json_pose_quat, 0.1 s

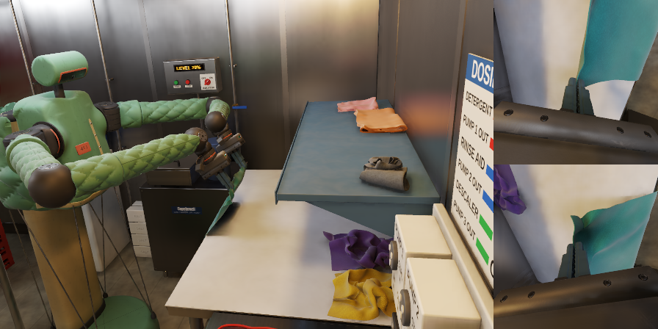R 810 -94 1079, 49 11 -86, -84 -19 -50, 2. L 790 124 1079, 50 -4 -86, -86 5 -50, 2. Base. Camera 1308 -1341 1646, -30 89 -34, 95 30 -8
{"right": {"position": [0.810, -0.094, 1.079], "rotation": [0.205, -0.755, 0.602, -0.162], "gripper": 0.002}, "left": {"position": [0.790, 0.124, 1.079], "rotation": [0.176, -0.663, 0.702, -0.192], "gripper": 0.002}, "base": [0.000, 0.000, 0.000]}

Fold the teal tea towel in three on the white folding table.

{"right": {"position": [0.834, -0.093, 1.064], "rotation": [0.214, -0.752, 0.598, -0.173], "gripper": 0.000}, "left": {"position": [0.812, 0.124, 1.066], "rotation": [0.186, -0.660, 0.700, -0.198]}}
